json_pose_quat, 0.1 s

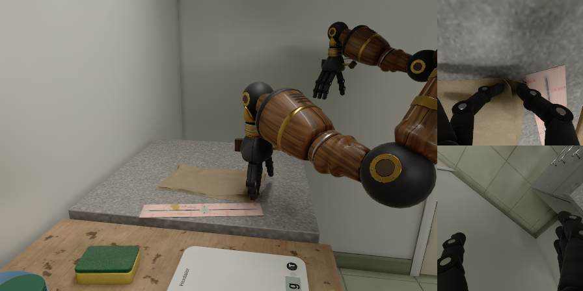R 699 -237 186, 0 0 -100, 0 100 0, 126, tips 0 -75 145, 23 74 147, 0 74 147, -23 74 147. L 457 384 23, -2 2 -100, -59 81 3, 17, tips 0 18 145, 23 -103 129, 0 -16 147, -23 -102 129. Camera -72 866 373, 78 -55 -31, -57 -82 0
{"right": {"position": [0.699, -0.237, 0.186], "rotation": [0.000, 0.000, -1.000, 0.000], "gripper": 0.126, "thumb": [0.000, -0.075, 0.145], "index": [0.023, 0.074, 0.147], "middle": [0.000, 0.074, 0.147], "ring": [-0.023, 0.074, 0.147]}, "left": {"position": [0.457, 0.384, 0.023], "rotation": [0.006, 0.310, -0.951, -0.013], "gripper": 0.017, "thumb": [0.000, 0.018, 0.145], "index": [0.023, -0.103, 0.129], "middle": [0.000, -0.016, 0.147], "ring": [-0.023, -0.102, 0.129]}}

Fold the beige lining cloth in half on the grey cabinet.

{"left": {"gripper": 0.007, "thumb": [0.000, 0.014, 0.145], "index": [0.023, -0.102, 0.129], "middle": [0.000, -0.012, 0.147]}}
